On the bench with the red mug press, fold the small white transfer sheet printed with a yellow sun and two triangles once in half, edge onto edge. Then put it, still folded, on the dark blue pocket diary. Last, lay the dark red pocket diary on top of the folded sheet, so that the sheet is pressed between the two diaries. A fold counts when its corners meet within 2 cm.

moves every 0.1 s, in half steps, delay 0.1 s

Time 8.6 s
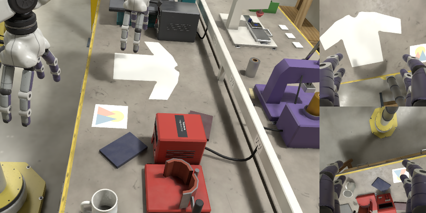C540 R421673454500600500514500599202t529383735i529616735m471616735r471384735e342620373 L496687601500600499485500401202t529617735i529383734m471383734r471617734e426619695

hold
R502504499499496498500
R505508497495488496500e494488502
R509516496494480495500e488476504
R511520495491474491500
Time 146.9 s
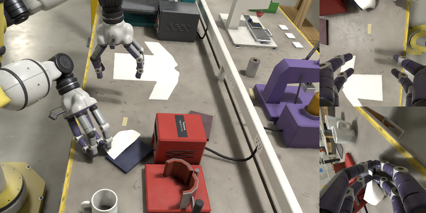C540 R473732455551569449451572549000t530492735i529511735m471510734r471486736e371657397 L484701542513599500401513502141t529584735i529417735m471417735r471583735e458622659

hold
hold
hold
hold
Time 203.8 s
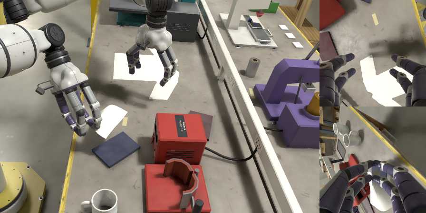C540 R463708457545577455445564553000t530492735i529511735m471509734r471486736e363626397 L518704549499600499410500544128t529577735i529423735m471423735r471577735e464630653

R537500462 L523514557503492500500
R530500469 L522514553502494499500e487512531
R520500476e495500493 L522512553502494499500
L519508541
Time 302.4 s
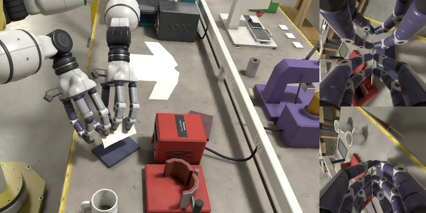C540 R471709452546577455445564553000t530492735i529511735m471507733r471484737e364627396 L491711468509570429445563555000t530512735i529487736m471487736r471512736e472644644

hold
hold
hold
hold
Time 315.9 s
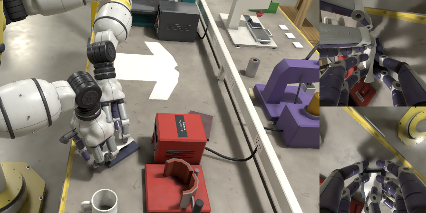C540 R473734447509599510429499570023t530476735i529524735m471523734r471476734e362657382 L488731468523581446469559575018t530515736i529471734m471470734r471513735e475637629

Li500495501m500495501
Rm500508503 Li500495500m500495500
Li500495500
hold
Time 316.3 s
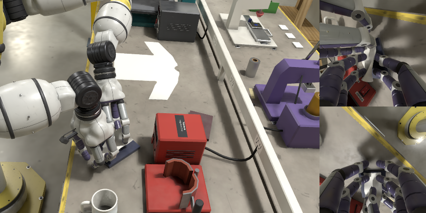C540 R473734447509599510429499570023t530476735i529524735m471523735r471476734e362657382 L488731468523581446469559575024t530514736i529466734m471464735r471513735e475637629

hold
hold
L499492506
Rm500509503 L496480512
L492468520
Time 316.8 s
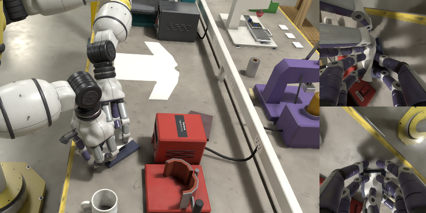C540 R473734447509599510429499570023t530476735i529524735m471524735r471476734e362657382 L487730469523581446469559575025t530515736i529464735m471463735r471513735e474637630

R500510500 L491462526m500501500
Rm500508502 L494462533
L501466536e486484539
L506470537502498503500
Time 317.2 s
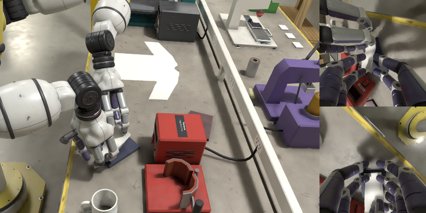C540 R473734447509599510429500570023t530476735i529524735m471525735r471476734e362657382 L486722475524581446469559574024t530513735i529464735m471463735r471513735e472635636

L509472538504498502500
L516478540508494504500
Rr500500501 L523484540510492508500
L528484537511490509500
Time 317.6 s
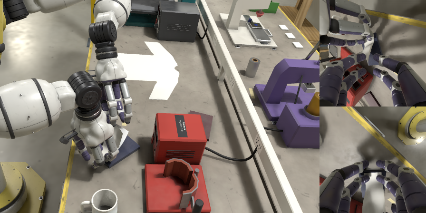C540 R473734447509599509429500570023t530476735i529524735m471525734r471476734e362657382 L488717483523583449465556575024t530513735i529464735m471464735r471513735e470633643

L529484538513490508500
Rm500506503 L529484538513488508500e493480500
Rr500499501 L528484539512488506500
L526484538513486505500
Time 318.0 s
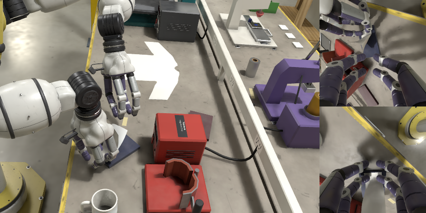C540 R473734447509599509429500570023t530476735i529524735m471525735r471477735e362657382 L494713492522587456456549576024t530513735i529464735m471464735r471513735e468631646

L526484538513484505500
Rm500506502r500498500 L526482538513484508500
L526482540513484508500e494478495
Rm500505502 L526484540513484505500
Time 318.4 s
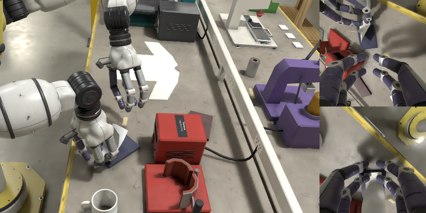C540 R473734447509599509429500570023t530476735i529524735m471525735r471476734e362657382 L500709502521592467445539574024t530513735i529464735m471464735r471513735e466627647

L525484539513484505500
L526486540515482507500
L526486538513484508500
L521488529511488505500
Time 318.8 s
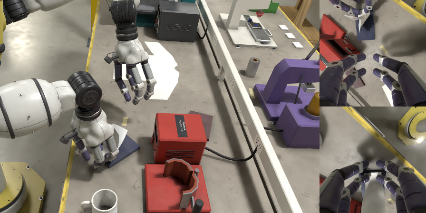C540 R473734447509599509429500570023t530476735i529524735m471525735r471476734e362657382 L504706510520595475436532570024t530513735i529464735m471464735r471513735e466625647

L514492520508492501500
L508496511506494501500
Rr500499501 L504500502
hold
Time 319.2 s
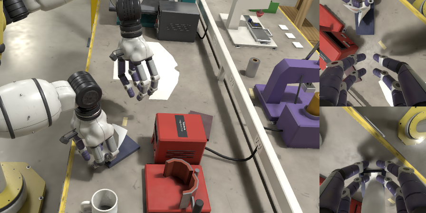C540 R473734447509599509429500570023t530476735i529524735m471525735r471476734e362657382 L507704514519596480432527568024t530513735i529464735m471464735r471513735e466624646

hold
hold
Rm500505502
L510502503502498499500t500519500i500504500m500504500r500519500
Rr500498501 L529502509501492502500t500528500i500492500m500492500r500531500e499494496
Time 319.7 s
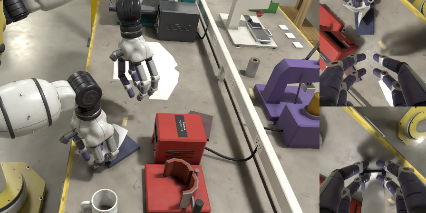C540 R473734447509599509429500570023t530476735i529524735m471525735r471476735e362657382 L507705514519596480432527568024t530513735i529464735m471464735r471513735e466624645

L550502519502486503500t500534500i500480500m500480500r500537500
L569500525503482505500t500535500i500468500m500468500r500539500
Rm500504502 L578502528505480507500t500538500i500464500m500464500r500539500
L585502531503478505500t500532499i500470499m500470499r500531499
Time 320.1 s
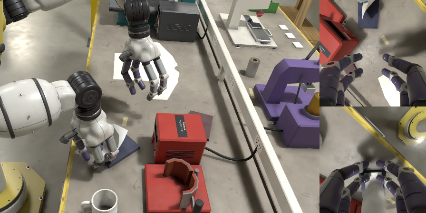C540 R473734447509599509429500570023t530476735i529524735m471525735r471476735e362657382 L518705518518597484424523561093t530558735i529440735m471440735r471559736e467624643

L583502532505478504500i500482499m500482499e505496479
L583502532506478501500
L583502525506478501500i500498500m500498500
L582508516504478502500
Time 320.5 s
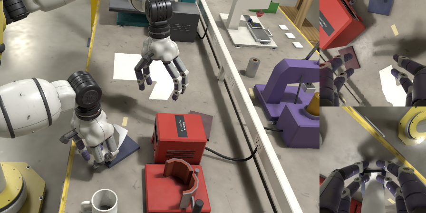C540 R473734447509599509429500570023t530476735i529524735m471525735r471476735e362657383 L533705524515598489416518551141t530583734i529417734m471417734r471582735e468624639

L583514503504478502500r500501500
L583520486506480501500e519504426
L584524473506482501500
L580524468506482501500
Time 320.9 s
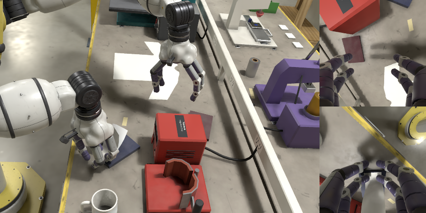C540 R473734447509599509429500570023t530476735i529524735m471524735r471476735e363657383 L550707526511599493408512537142t530584734i529417734m471417734r471583734e472626627

L580528471503482500500
L577532470503484500500
Rm500504502 L571544472504490499500
L562560474504494499500
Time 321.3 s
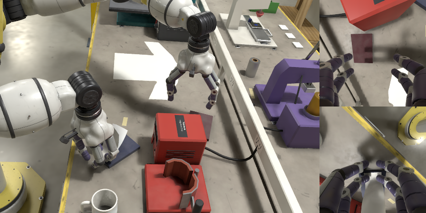C540 R473734447509599509429500570023t530476735i529524735m471524735r471476735e363657383 L568714520504600497403505525142t530584734i529417734m471417734r471583734e477635598

L547562479504498499500
L536550485503500498500
L522530489502500496500
L511512495
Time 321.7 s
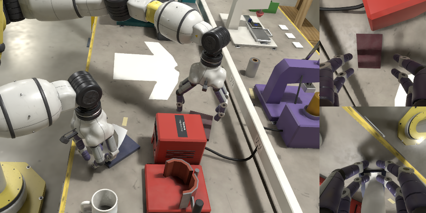C540 R473734447509599509429500570023t530476735i529524735m471525735r471476735e362657383 L576724516501600498403501524142t530584734i529417734m471417734r471583734e477643584

hold
hold
hold
hold
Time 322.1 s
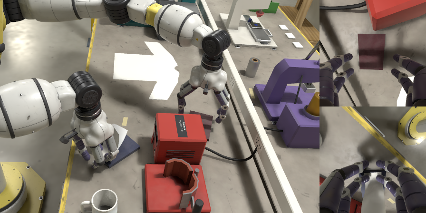C540 R473734447509599509429500570023t530476735i529524735m471525735r471476735e362657382 L578726516502600499403503524142t530584734i529417734m471417734r471583734e477644583

hold
L503502498
hold
Rm500503501r500498500
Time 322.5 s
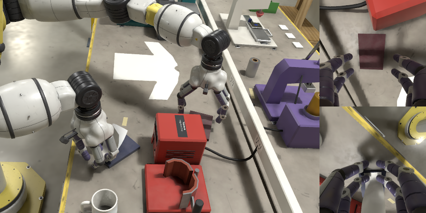C540 R473734447509599509429500570023t530476735i529524735m471524735r471476735e362657382 L578726516503600499403503524142t530584734i529417734m471417734r471583734e477644582

hold
hold
hold
L503512500t500498500i500503500m500503500r500498500
L504524499501500502500t500494501i500509501m500509501r500492501
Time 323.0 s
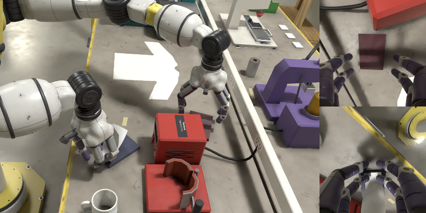C540 R473734447509599509429500570023t530476735i529524735m471524734r471475734e362657382 L578726516503600499403503524142t530584734i529417734m471417734r471583734e477645582

Rr500499501 L506536498502500503500t500498500i500503500m500503500r500497500
L508538497502500503500t500494500i500508500m500508500r500491500
L506536498502500503500t500501500i500502500m500502500r500498500
L504532499501500502500t500496500i500509500m500509500r500491500
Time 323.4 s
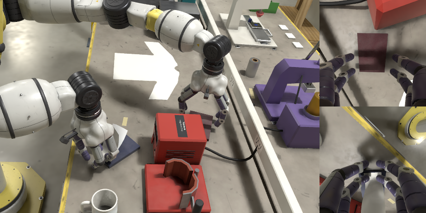C540 R473734447509599509429500570023t530476735i529524735m471524734r471476734e362657383 L579732516501600499403501524131t530579735i529423735m471423735r471578735e477649577

L503522498t500501500i500497500m500497500r500503500
L502514499t500499500
L502506499t500501500
Rm500503502 Lr500503500
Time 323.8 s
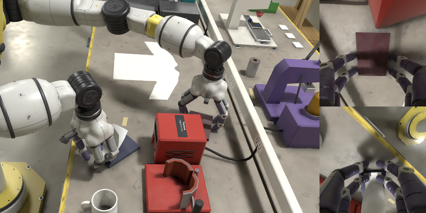C540 R473734447509599509429500570023t530476735i529524735m471525734r471476734e362657382 L579737515500600500403500524128t530578735i529424735m471424735r471576735e477653574

hold
Rr500499501 L500502500r500502500
hold
Rr500499501 Lr500503500
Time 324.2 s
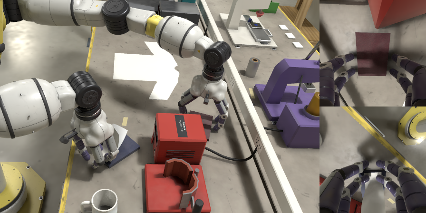C540 R473734447509599509429500570023t530476735i529524735m471524735r471476735e362657382 L579737515500600500403500524130t530578735i529422735m471422735r471577735e477653574

Lt500493500i500506500m500506500r500495500
Lt500488500i500512500m500512500r500488500
Lt500489500i500512500m500512500
Lt500490500i500512500m500512500r500488500
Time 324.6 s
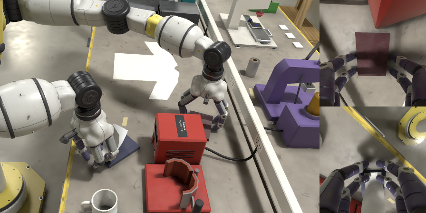C540 R473734447509599509429500570023t530476735i529524735m471524735r471476735e362657382 L579737516500600500403500524119t530572735i529427735m471428735r471574735e477653575

Lt500489500i500512500m500499500r500488500
Rm500503501 Lt500498500i500505500m500505500r500496500
Lt500491499i500516499m500516499r500486499
Lt500484497i500527496m500529496r500476497
Lt500481497i500530495m500530495r500472496
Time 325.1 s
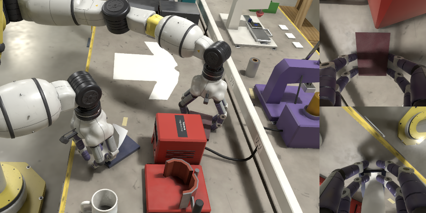C540 R473734447509599509429500570023t530476735i529524735m471525735r471476735e362657382 L579737516500600500403500524105t530565735i529435735m471435735r471565735e477653575

hold
Li500528496m500528496
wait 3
Rm500502501 L503496500
L501490502
L499480506
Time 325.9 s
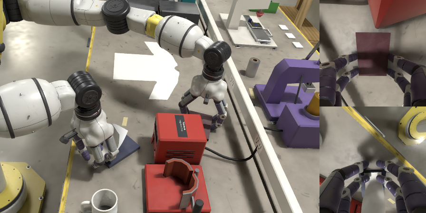C540 R473734447509599509429500570023t530476735i529524735m471525735r471476735e362657382 L579737516500600500403500524104t530565735i529436734m471436735r471565735e477652575

L497470510
L496462515
L494462516
L496474512
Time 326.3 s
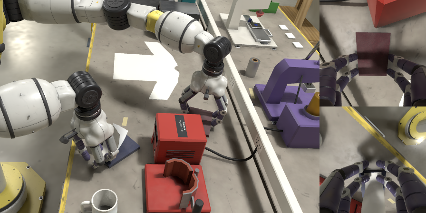C540 R473734447509599509429500570023t530476735i529524735m471525735r471476735e362657382 L579732517500600500403500524104t530565735i529436734m471436735r471565735e477649579

Rr500498500
L500502500
hold
Rm500502501
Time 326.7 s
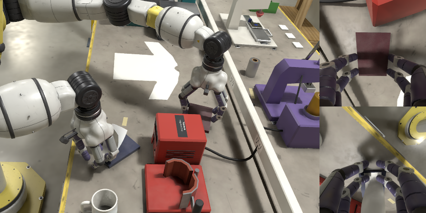C540 R473734447509599509429500570023t530476735i529524735m471524734r471476734e362657382 L578728519500600500403500524104t530565735i529436734m471436735r471565735e477647582

hold
Rr500499501
L500490510e498488504
Re502496503 L498478521498502501500
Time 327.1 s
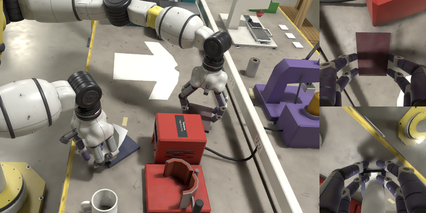C540 R473734447509599509429500570023t530476735i529524735m471524734r471475734e362657382 L578728519500600500403500524104t530565735i529436734m471436735r471565735e477646582

L497462534498506501500e502472540
L498446546498508501500
Rm500501501 L482450547498508501500
Rr500501501 L469454536498508501500
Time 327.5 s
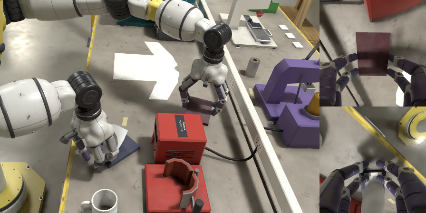C540 R473734447509599509429500570023t530476735i529524735m471525734r471474735e362657382 L577720527500600500404500528104t530565735i529436734m471436735r471565735e477639593

L448462527501508502500
Rm500501501r500501500 L434470514500510503500
L428476509500510503500
L426474510499510506500
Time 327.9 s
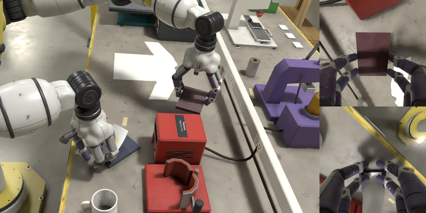C540 R473734447509599509429500570023t530476735i529524735m471525735r471475735e362657382 L567714531501600500406501533104t530565735i529436734m471436735r471565735e476633607

Rr500501500 L425472508499510506500
L426474506499512506500e486478554
L427476507499512506500
Rm500501501 L427476507499510508500
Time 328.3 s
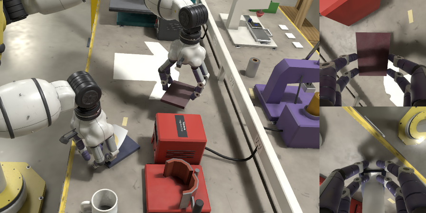C540 R473734447509599509429500570023t530476735i529524735m471524735r471475735e362657382 L552708533503600500409502541104t530565735i529436734m471436735r471565735e473627622

L431480492500510507500
Rr500502500 L437484469499512506500
L438486450499512506500e499484481
L438486446502512506500
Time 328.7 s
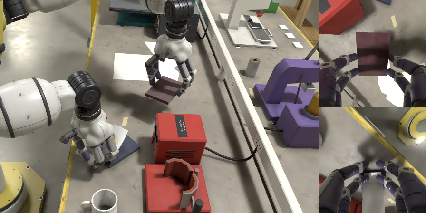C540 R473734447509599509429500570023t530476735i529524735m471524735r471475735e362657382 L537704531502600500412502548104t530565735i529436734m471436735r471565735e471625630

L440486449501512504500
L440486446500512503500
L442488448500512503500e499486474
L442488448500512503500
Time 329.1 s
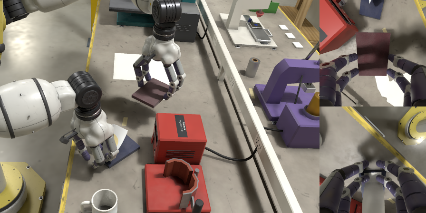C540 R473734447509599509429500570023t530476735i529524735m471524735r471476735e362657382 L525701520501600500417501555104t530565735i529436734m471436735r471565735e470621625

L448490444500510503500
L456496441498508504500
L460500435498508504500e503490452
L460502433500508503500
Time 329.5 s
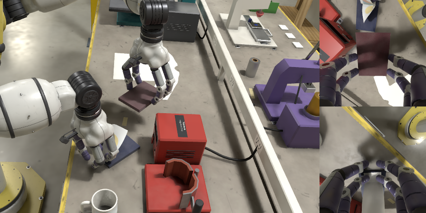C540 R473734447509599509429500570023t530476735i529524735m471524735r471476735e362657383 L514700509501600500421500561104t530565735i529436734m471436735r471565735e470619618

L459498431498508501500
L457500432498506501500
Rr500500499 L466502434498506501500e496492446
L474504428498508501500
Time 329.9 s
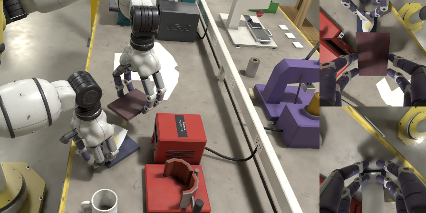C540 R473734447509599509429500570023t530476735i529524735m471524735r471476735e362656383 L505700494500600501424499565104t530565735i529436734m471436735r471565735e471617607

Rm500502501r500499500 L483508424498510501500
Rm500503501 L489512425497508500500
L492514437497506500500
L493514456
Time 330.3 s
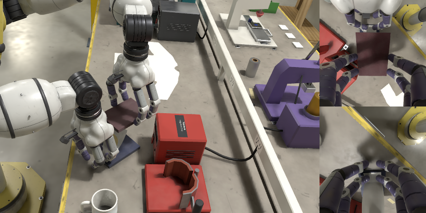C540 R473734447508599509429499570023t530476735i529524735m471523734r471476734e363657383 L501701479499600501428498570104t530565735i529436734m471436735r471565735e470617592

Rm500503501r500499501 L498510480e498498487
L500504493
hold
hold
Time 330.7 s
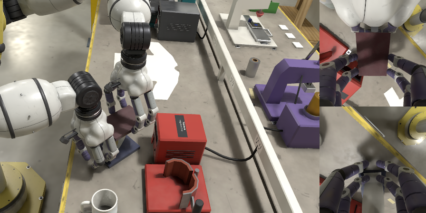C540 R473734447509599509429500570023t530476735i529524735m471524734r471477734e362657383 L500704473499600501429499571104t530565735i529436734m471436735r471565735e470618586

Rr500498502
Rr500497502
Rm500503502
hold
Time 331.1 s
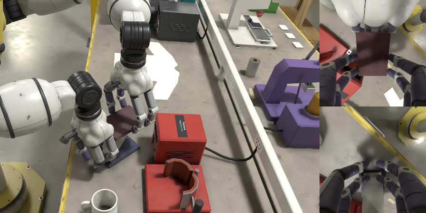C540 R473734447509599509429500570023t530476735i529524735m471524734r471477734e362656382 L500704473500600500429499571104t530565735i529436734m471436735r471565735e470618587

hold
Rr500496502
hold
Rr500495502
